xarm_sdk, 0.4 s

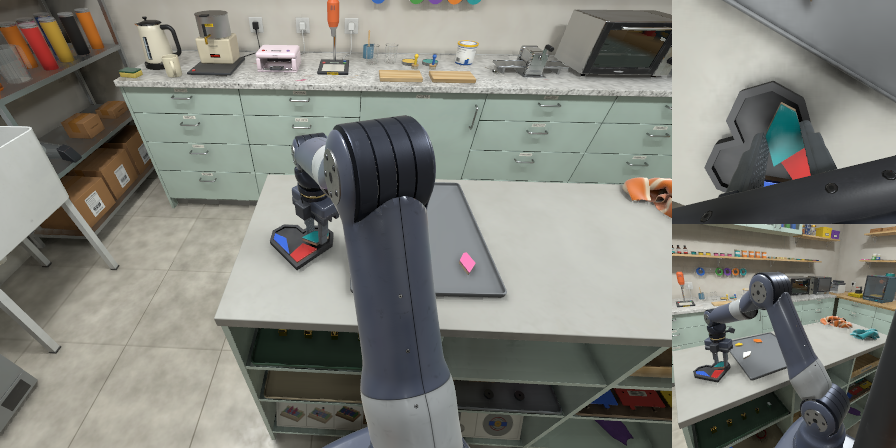R 573 -27 44, -1 0 -100, -92 -39 1, 36. Base. Head -20 42. Camera 20 125 590, 70 -26 -67, -34 -94 0
arm.set_servo_cartesian([573.3, -26.8, 44.1, 179.7, 0.1, -66.8])
arm.set_gripper_position(277)
base.move(0.0, 0.0, 0.0)
head.move(-20.0, 41.9)

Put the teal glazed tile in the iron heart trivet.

arm.set_servo_cartesian([572.7, -27.0, 33.2, 179.7, 0.1, -66.8])
arm.set_gripper_position(192)
base.move(0.1, -0.3, 0.0)
head.move(-20.2, 41.9)
